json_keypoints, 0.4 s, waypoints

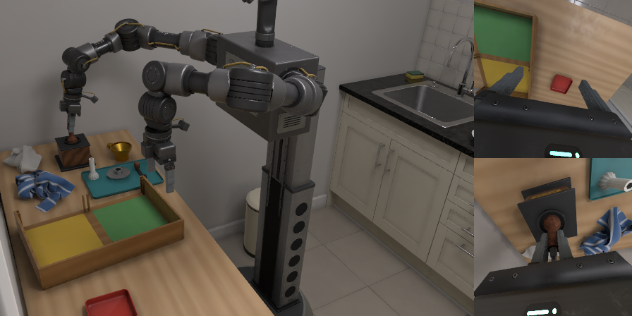R 594 -541 156, 17 -1 -98, 6 100 0, 18. L 539 233 326, 0 0 -100, 0 100 0, 110. Base. Camera 969 1256 1010, -48 -73 -49, -85 53 5
{"right": {"points": [573.0, -539.8, 273.7, 592.6, -560.0, 155.5, 595.0, -522.3, 155.5]}, "left": {"points": [538.6, 232.5, 446.2, 538.5, 297.6, 326.2, 538.6, 167.6, 326.2]}, "base": [0.0, 0.0, 0.000]}

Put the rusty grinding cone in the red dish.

{"right": {"points": [573.5, -540.1, 314.1, 593.9, -551.2, 195.9, 595.1, -531.3, 196.0]}, "left": {"points": [538.4, 232.8, 446.2, 538.3, 297.8, 326.3, 538.4, 167.8, 326.2]}}
